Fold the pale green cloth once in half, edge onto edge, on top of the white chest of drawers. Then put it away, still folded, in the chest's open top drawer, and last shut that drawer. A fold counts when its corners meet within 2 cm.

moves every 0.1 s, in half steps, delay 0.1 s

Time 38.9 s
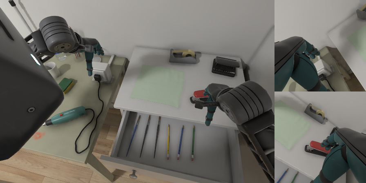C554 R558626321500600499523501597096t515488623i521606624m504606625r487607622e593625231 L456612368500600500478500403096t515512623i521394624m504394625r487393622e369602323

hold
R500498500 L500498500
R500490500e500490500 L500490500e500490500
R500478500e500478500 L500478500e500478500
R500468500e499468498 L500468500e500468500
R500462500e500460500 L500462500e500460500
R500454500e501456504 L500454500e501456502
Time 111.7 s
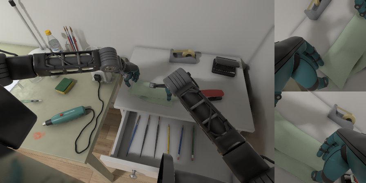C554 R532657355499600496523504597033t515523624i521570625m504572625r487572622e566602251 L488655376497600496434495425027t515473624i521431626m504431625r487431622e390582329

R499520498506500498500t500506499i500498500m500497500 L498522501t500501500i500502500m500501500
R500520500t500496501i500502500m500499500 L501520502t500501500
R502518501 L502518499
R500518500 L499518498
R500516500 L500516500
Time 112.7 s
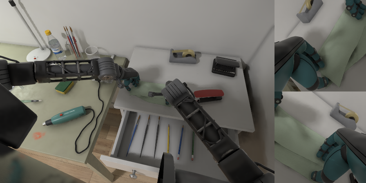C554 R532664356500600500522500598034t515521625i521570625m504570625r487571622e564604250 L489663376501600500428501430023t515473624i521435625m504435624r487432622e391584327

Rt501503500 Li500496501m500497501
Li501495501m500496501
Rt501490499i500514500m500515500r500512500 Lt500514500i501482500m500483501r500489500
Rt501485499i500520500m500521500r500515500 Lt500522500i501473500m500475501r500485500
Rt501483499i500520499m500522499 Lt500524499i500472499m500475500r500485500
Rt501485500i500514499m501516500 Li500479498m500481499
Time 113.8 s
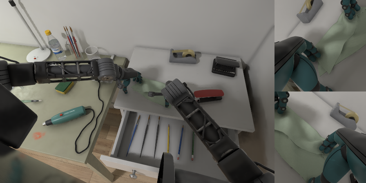C554 R532664356500600500522500598070t515508624i521591625m505593624r487584622e564604250 L488663376501600501428501430076t515496624i521403624m504405624r487415622e391585327

Rt501515499m500494500 Lt500493500i500511501m500506502
Ri500495500m500494500r500496500 Li500509500m500506501
Rt500503500i500496500m500495500r500494500 Li500507500m500506501
Rt500499501r500494500 Lt500501500m500506501
Rm500497501r500495500 Lt500502500m500506501
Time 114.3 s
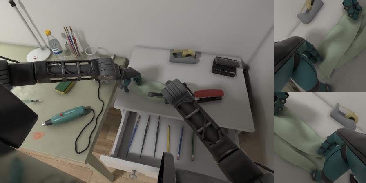C554 R532664356500600501522499598043t516524623i521580625m504584625r488581622e564604250 L489663376501600501428502431059t515488624i521417625m504411625r487415622e391585327

Rt499498501m500497501 Lt500515500i499489501m500492501r500488500
Rr500497500 Lt500518500i499484501m501484500r500486499
Rt499497500 Li499483500m501481500r500487499
Ri500499500m500498500r500498500 Li500485497m501484499
Li500490498m500490500r500497500
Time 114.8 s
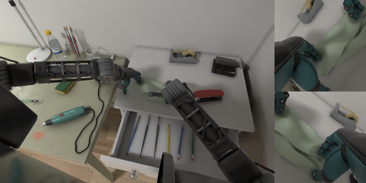C554 R532664356500600501522499598040t515524624i521578625m504580625r488575622e564604250 L488663376501600501428502430091t515506625i520401626m504399625r487401621e390585327

Li500493498m500495500
Li500498500m500499501
Li500504501m500502500
Li500507502m500504501
Lm500505501
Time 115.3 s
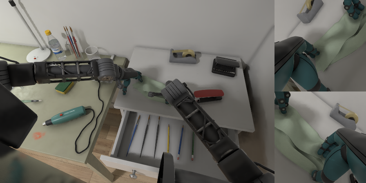C554 R532664356500600501522499598041t515523623i521578625m504580625r488574622e564604250 L488663376501600501428502430096t515507625i521397625m504392625r487399621e390585327

Li501502500m500506501
Li501500499m500506500
Li501499498m500506500
Lm500505500
Li501498497m500504501
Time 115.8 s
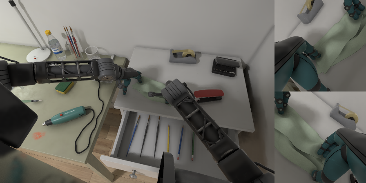C554 R532664356500600501522499598041t515523623i521578625m504579625r488574622e564604250 L489663376501600501428502430093t515507624i521400626m504398625r487399621e391585327

Lm500504501
Li500499500
Li499501502m500504501
R500504492t500501500i500497500m500499500 L496500495m500505501
R500494492t500505500i500495500m500497500 L496482495
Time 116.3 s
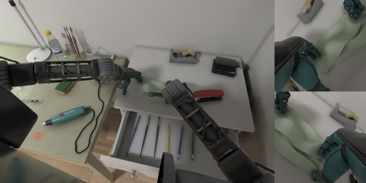C554 R532664356500600501522499598041t515523624i521578625m504579625r488574622e564604250 L489663376501600501428502430093t515507624i521398625m504399625r487399621e391585327

R501474496t501509499i500494499m500497500 L499464496
R500452500t500507499m500497500r500498500 L501452502m500499500e487476514
R502444501496500501500t500503500 L501452502497494503500t500495500i500505500m500503500r500506500
R507450502488500503500t500496500i500501500r500500499 L500456500492484507500
R516456504484500503500t500490501i500502501r500503500 L500456500486478508500t500489500i500511500m500510500r500512500
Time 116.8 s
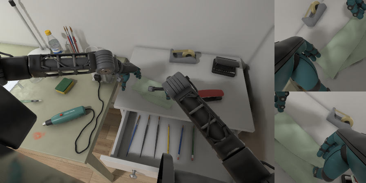C554 R532655355499600498522502597028t516531623i521572624m504576625r488572622e567602250 L488653375499600498431498428085t515504625i521403626m504404626r487402621e388581329

R522460504482500503500t499489501i500503501e521480527 L500456500484474509500t500491500i500504500m500504500r500506500
R530464502481500506500m500499500r500502500 L498458499486474510500t500489500i500511500m500512500r500512500
R540468501480500504500 L498458499486474510500t500491500i500510500m500505500r500505500
R546474501482498503500 L495458497486474510500t500490500i500511500m500512500r500512500
R552480501483498505500 L495458497484474511500t500491500i500510500m500505500r500505500
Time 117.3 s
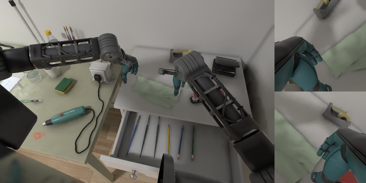C554 R541644355496598480522521595041t515519624i521575625m504575625r488575622e573596258 L487640375492598483453481414055t515488625i521419626m504418626r487417621e392577333

R548488499485500505500 L497466497488478510500t500497500i500505500m500506500r500505500
R525494499 L499484498t500498500i500504500m500504500r500504500
Lt500501500m500501500
Lt500495499i500504499m500502499
Lt500498499i500502499m500502499
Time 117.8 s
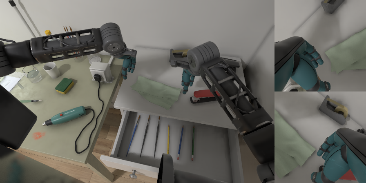C554 R547642355494596473521528594041t515519624i521575625m504574625r488575621e575594259 L486635374490597476463474411043t515483625i521426625m504424626r487425621e395575334

R502498499 L513510494502498499500t500497500i501500500r500501500
R505496496 L537530483508492498500t500496500i500502500e530512495
R510494493 L557546473512488497500t500498500i500500501m500502500r500502500e545520491
R512492492 L560548472513488496500t500494499i500503500
R510490493 L553544474515488495500t499500500i500500501r500502500
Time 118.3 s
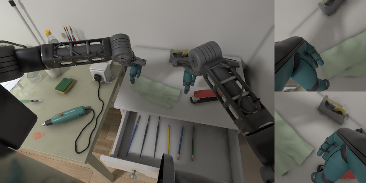C554 R549641354494596473521527594041t515519624i521575625m504574625r488575621e576593258 L497644369493598483469482407035t515478624i521428626m504427625r487426621e404579332

R508490493 L548540478515488495500t500497500i500503500
R508492493 L540538480513486496500t500501501i500500499m500501501r500501500
R510492493 L532536482513486496500i500500499m500501500r500501500
R510490493 L525534486515488495500t500501500i500499500m500502500r500502500
R510490493 L518530491515488495500i500500501r500501500
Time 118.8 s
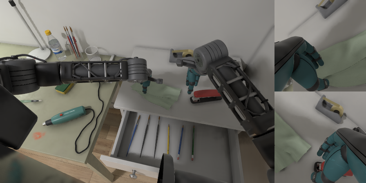C554 R552638352494596473521527594041t515519624i521575625m504574625r488575621e578592256 L507654365498600496480496402033t515477625i521429625m504429625r487428621e414586326

R509494495 L508528493512490497500
L503524497i500501500
L500522500
L500518500
R500498500 L500518500
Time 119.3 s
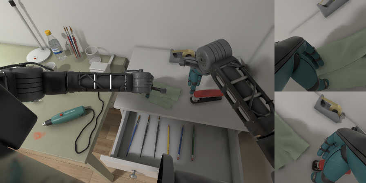C554 R553637351494596473521527594041t515519624i521575625m504574625r488575621e579592255 L508660364500600501485501401032t515477624i521430625m504430625r487429621e417588323

L500516500e504498499
L498514501
L498510501
L499508498
hold
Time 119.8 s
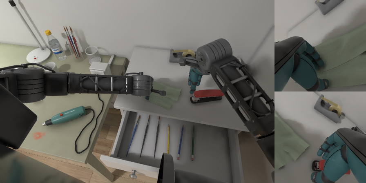C554 R553637351494596473521527594041t515519624i521575625m504574625r488575621e579591255 L508663364500600501484501401032t515477624i521430625m504430625r487429621e418589322

Lt500502500i500496500m499497500r500498500
Lt500503500i500495500m499496500
L498508501t500506500i500492500m499493500r500496500
L499506502t501506501m500494501
Lt501509501i501491501m500492501r500495500
L499506502t501509501i501492501m500493501
L499508502t501512500i500491500m500491500r500495500
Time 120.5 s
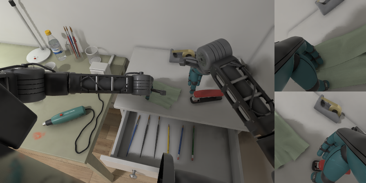C554 R553637351494596473521527594041t515519624i521575625m504574625r488575621e579591255 L509663365500600501484501401042t515480624i521423625m504424625r487424621e418589322

L499508502t501511500m500493500
L499508502t501513499i500492499m500491500r500495500
L499508502
L501508502t501513499i500494499m501492500r500495500
L499506504i500498500
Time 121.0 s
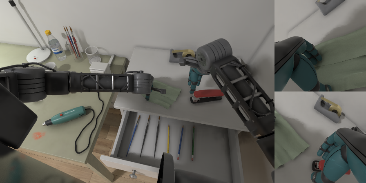C554 R553637351494596473521527594041t515519624i521575625m504574625r488575621e579591255 L509663367500600501485501401064t515492624i521412625m504415624r487417621e419588323

L499506504t500511500i500498501m501491501r500495500
L499506504i500502501m500493501r500497500
L499506504t500508500i500500501m500491501r500496500
L498506507t500499501r500497500
L498506507i500497500m499491501r500495500
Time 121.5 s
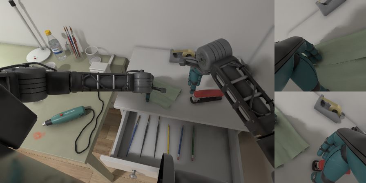C554 R553637351494596473521527594041t515519624i521575625m504574625r488575621e579591255 L509663368500600501484501401080t515504624i521410625m505408625r487411622e419588323

L497506505t500495501i500497500
L499506504t500499500i500494499m499492500r500495500
L497508505
L497506505t499504500i500494500m500493500r500496500
L497506503i500498500m500496500r500497500
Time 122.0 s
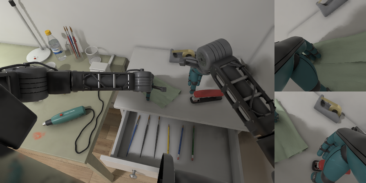C554 R553637351494596473521527594041t515519624i521575625m504574625r488575621e579591255 L509663370500600502484502401087t516502624i521402625m504399625r487404622e420588323

L499506502t499506500i500498500m500495500r500495500
Lm500498500
Lt500504499
Lm500501501
Li500500501m500502501
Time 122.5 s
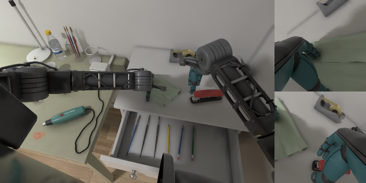C554 R553637351494596473521527594041t515519624i521575625m504574625r488575621e579591255 L509663370500600502484502401096t514508624i521399625m504394625r487399622e420588323

Lt501499500m500503501
Li500501501m500504501
Lt500498501m500505501
Li500501500m500505501
L498496499m500506501
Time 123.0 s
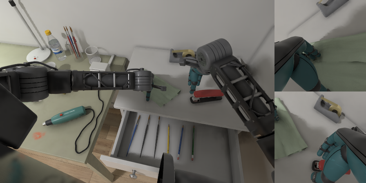C554 R553637351494596473521527594041t515519624i521575625m504574625r488575621e579591255 L510663371500600502484502401095t515508624i521399626m504396625r487399622e420588323

L497472497t500499500i500501499
L498454499m500504500
L499448502i500499500m500500499e487482519
L499454502496506501500t500496500i500504500m500504499r500505500e485478521
L495460506492520502500t500495500m500503500
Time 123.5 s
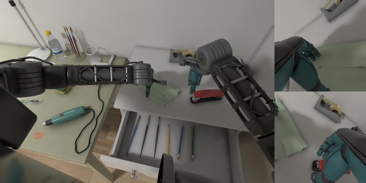C554 R553637351494596473521527594041t515519624i521575625m504574625r488575621e579591255 L509654370500600501484501401091t515506624i521400625m504402625r487399622e418586325

L486464510491532505500i500509500m500505500r500505500
L477464515489536505500t500496500i500504500m500505500r500505500
L466466520489536505500t500489500i500505500m500510500r500511500
L458470527489536505500t500490500i500504500m500505500r500505500
L451472531489536505500t500489500i500511500m500511500r500511500
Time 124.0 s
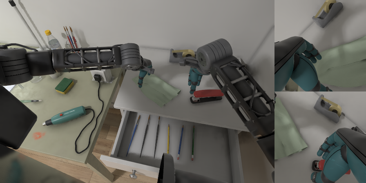C554 R553637351494596473521527594041t515519624i521575625m504574625r488575621e579591255 L501643375494599492453490413067t515493625i521411625m504413625r487412622e405578333

L443476533489536505500t500497500i500510500m500505500r500505500
L436480538489534505500t500490500i500511500m500511500r500512500
L431484541490534507500t500498500i500500499m500501500r500506500e454468514
L442488536491528505500t500493499i500502499m500502499r500505500e466472512
L470494519496516501500t500497500i500504500m500504500r500503500e483486505
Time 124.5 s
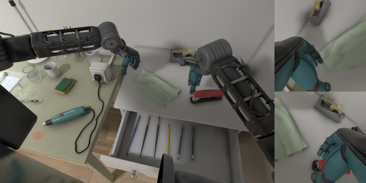C554 R553637351494596473521527594041t515519624i521575625m504574625r488575621e579591255 L486638383486598487430480431049t515485625i521421625m504421625r487423622e395571336

L493498504t500496500i500504501m500505500r500502500e496498499
Lt500499500i500500501m500500501
Lt500492499i500503500m500501500
R482510503502500499500t500501500i500499500r500499500 L511510495500504500500t500498500i500503500r500501500
R450528506508500498500 L535526485503514495500t500494499i500505499m500504499
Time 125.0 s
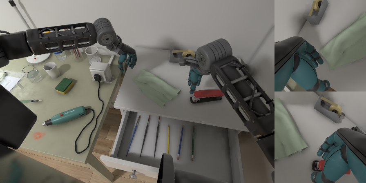C554 R552638351494596474521527594040t515519624i521574625m504574625r488575621e578592255 L485638385485598487426480435037t515478624i521426626m504425625r487425622e393570336

R424542510513500496500t500503500 L553536480503522491500t500502500i500501500m500502500r500501500
R419544509515500495500t501507499i500497499m500499500 L553540480505526490500r500501500
R428540511514500498500t500501500i500499500m500500501r500499500 L551536483507526490500t500502500m500501500r500502500
R438540510514500498500t500505499i500496499m500499500 L545534483505526490500m500501500r500501500
R445538506516500497500t500499500i500501500m500500501r500499500 L537532485505526490500t500499500i500502500r500501500
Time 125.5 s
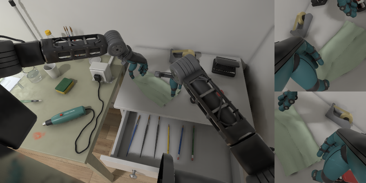C554 R532649354497599486522514597034t515524624i521572625m504574625r488574621e568600256 L499648380491599494412489454036t515479624i521427626m504427625r487427622e402576334

R454534505515500495500t500498501i500500501m500498500 L530532489505524490500t500494499i500505499m500501499r500501500
R466534504513500496500t500499501i500501501m500499500r500499500 L522532491505524490500t500500501i500501500m500501500
R478530502514500498500t500498501m500498500 L515528494505526490500t500496500i500503500m500502500r500501500
R487528500512500499500t500499500m500499500 L507526496503520491500t500501500i501500500m500499500
R494526500 L501526498503510495500t500501500i500499500m500501500
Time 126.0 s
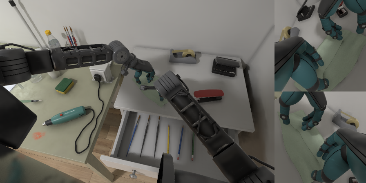C554 R524657356500600498522502598035t515522625i521572626m504572626r488573621e563604253 L504656378499600499404498473031t515476624i521431625m504429625r487428622e406579332

R498524501 L500524500
R502522499 L500522500
R502520499e500500500 L502518499
R500518500e501500502 L500518500
R501516502e498502501 L500516500
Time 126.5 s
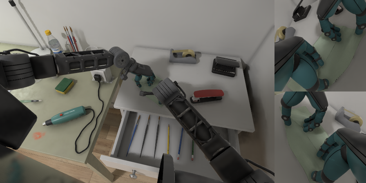C554 R524664356500600499522501598036t515522624i521572626m504572626r488572621e561605252 L504662378500600500403500475033t515477624i521429625m504430625r487428622e409582329

R500514500e498502499 L500514500
R499512498e498500499 L498512499m500499501
Rt501502500e499502498
R501512496t501506500i500495500m500495500r500495500 Lt500496500i500503500m500503501r500505500
hold
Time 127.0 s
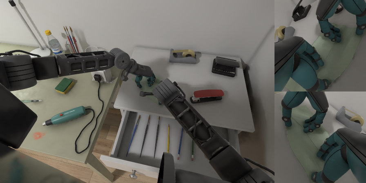C554 R524664356500600500522500598036t514520624i521571625m504571625r488572621e561605252 L505663378501600500403501475032t515478624i521431625m504431624r487429622e410583329

Ri500494500m500495500r500495500 Lt500496500i500504500m500504500r500505500
Rt500505500i500494500m500495500r500495500 Lt500496500i500504500m500504500r500505500
Ri500494500m500495500r500495500 Lt500496500r500505500
Rt501505500i500494500m500495500r500495500 Lt500496500i500504500m500503501r500505500
Rt501505500i500493500m500495500r500495500 Lt500496500i500504500m500503501r500505500
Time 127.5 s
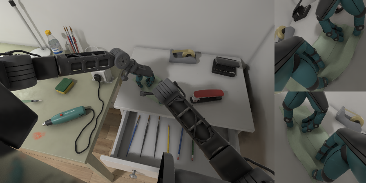C554 R524664357500600500522500598023t514525624i521563626m504563625r488564622e561605253 L505663378501600500403501475021t515473624i521436625m504437624r487437622e410583329

Rt501506500i500493499m500495500r500495500 Lt500496500i500504500m500504501r500505500
Rt500505500i500492499m500495500r500495500 Lt500496500i500504500m500504500r500506500
Rt500505500i500497499m500495500r500495500 Lt500496500i500504500m500504500r500506500
Rt500505500m500495500r500495500 Lt501495500i500504500m500504500r500506500
Rt500506500m500495500r500495500 Lt501495500i500504500m500504501r500506500
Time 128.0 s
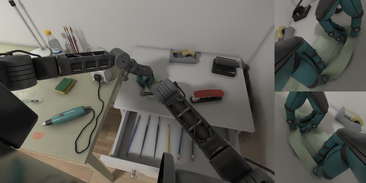C554 R524664357499600500522500598009t515533625i521558626m504554625r488555622e561605252 L505663378501600500403501475009t514467624i521442625m504443625r487447622e410583329

Rt500506500m500495500r500495500 Lt501495500i500505500m500504501r500506500
R502512493499502498500t500506500m500495500r500495500 Lt500495500i500504500m500504500
Rt500506500m500495500r500495500 Lt500495500i500505500m500504500
Rt500506500 Lt500494500i500505500m500504501
Rt500507499m500499499 Li500506499m499500500
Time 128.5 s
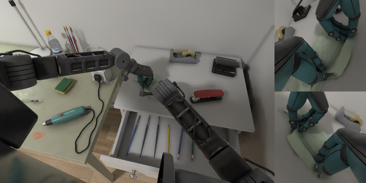C554 R524664357500600501522499597000t515538626i521557625m504549626r487548622e561605252 L505663378501600500403501475000t515463625i521448626m504448626r487453622e410583329

Rt501508497i500496499m500497498 Lt500494499i500503499m500501500
Rt501513495i499493498m500495497 Lt501487496i499507497m500503498
Rt502516493i499491497m501493497 Lt501483494i499510496m500506498
Rt501515494 Lt502480493i499510496
hold
L493512496m501506498
R500506492 L493508496i498510496
R500502492 L493504496
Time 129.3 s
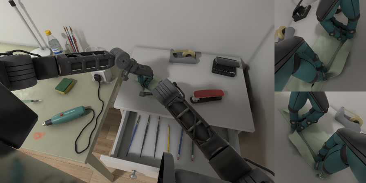C554 R524664357500600501522499597000t516542624i521554625m505549626r488547622e561605252 L505663378500600500403501475000t515463626i521450626m504449626r487453622e410583329

R500498494 L493500498i499510496
R501498498 L496498499t502479493
R502498499
R502496499 L498496501
R502492499 L498492501e498490507
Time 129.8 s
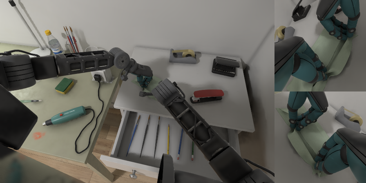C554 R524664356500600500522500597000t515542624i521555625m505549626r488547622e561605252 L505662378500600500403500475000t515463626i521450626m504449626r487453622e409583329

R500486500m500494497 L499486502
R500476500 L499476502
R502466499 L500466500
R502456499 L500456500
R500462500 L501460502
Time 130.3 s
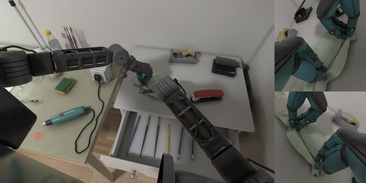C554 R524657356500600500523500597000t515542624i521555625m504548626r488547622e563604252 L504656378500600500403500475000t515463626i521450626m504449626r487453622e406579332

R499482498 L499478502
R499496498
hold
hold
hold
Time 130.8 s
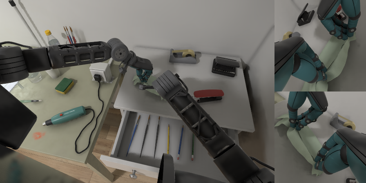C554 R524653356500600500522500597000t515543624i521555625m504548626r488547622e563604252 L504652378500600500403500475000t515463626i521450626m504449626r487453622e405578332

hold
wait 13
R505482509500494500500 L499482504500492500500
R509464518500488500500 L498464509500484500500
R514456525500486500500 L498456513500482500500
R511458524500486500500 L497458511500482500500
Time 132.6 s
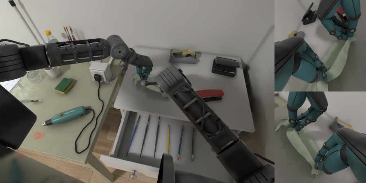C554 R525648358500600500517500599000t515543624i521555625m504548626r488547622e565602254 L504647379500600500405500468000t515463626i521450626m504449626r487453622e403577333

R509458522500486500500 L497458511500482500500e487480512
R509456524500486500500 L497458511500482500500
R510456528500486500500e521476527 L498456513500482500500
R510456528500486500500 L500456513500482500500
R508456529500484500500 L500456515500482500500
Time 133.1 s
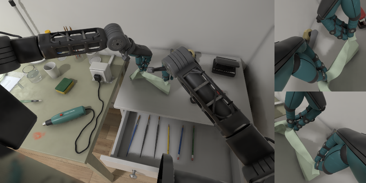C554 R528637365500600500504500600000t516543624i521555625m504548625r488547622e570597261 L504635382500600500412500452000t515463626i521450626m504449626r487453622e400572336

R507458529500484500500 L498458515500482500500
R507458531500486500500 L498458515500482500500
R508456533500486500500 L501456516500482500500
R508456535500486500500 L499456519501482502500
R508456535500486500500 L501456518500482500500
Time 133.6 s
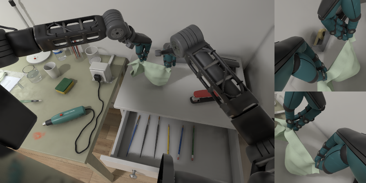C554 R530625374500600500490500599000t516545623i521556625m504546624r488547622e572592269 L504623386500600500422500438000t515463626i521450626m504449626r487453622e400569338

R507456538500484500500 L501456518500482500500
R507456538501484502500 L502456520500482500500e509476510
R507456540501486502500 L502456522500482500500
R506460536500486500500m500501499r500504500 L502460520500484500500
R502474522 L501476512500490500500
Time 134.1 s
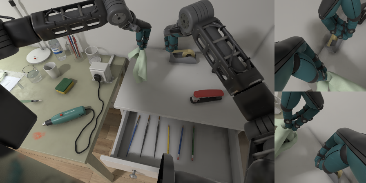C554 R532612385500600500475500597000t516547623i521555625m504546624r488548622e571584281 L504610392500600500435500424000t515463626i521450625m504449626r487453622e402563340

Rt501510496m500500499
Rt500506498i500494498m500500499
Rt500499501i500499500m500502501
Rt499498500 L500500500
hold
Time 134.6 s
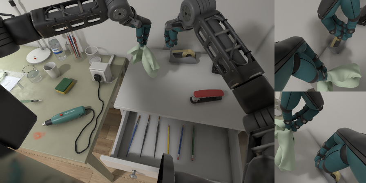C554 R532611386500600500474500597000t516546623i521557626m504549624r488551622e571583282 L504609393500600500436500423000t515463626i521450625m504449626r487453622e403562340

Ri500498499
hold
hold
hold
Rt499500500
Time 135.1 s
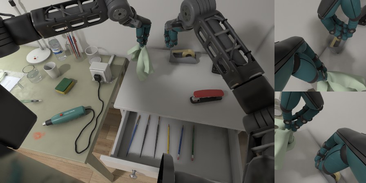C554 R532611386500600500474500597000t516545623i521556625m504549625r488551622e571583282 L504609393500600500436500423000t515463626i521450625m504449626r487453622e403562340

hold
Ri500498499
hold
hold
hold
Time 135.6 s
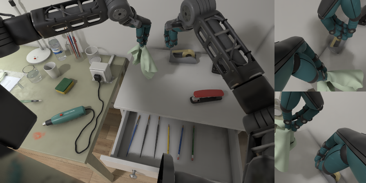C554 R532611386500600500474500597000t516545623i522556625m504549625r488551622e571583282 L504609393500600500436500423000t515463626i521450626m504449626r487453622e403562340

hold
hold
hold
hold
hold
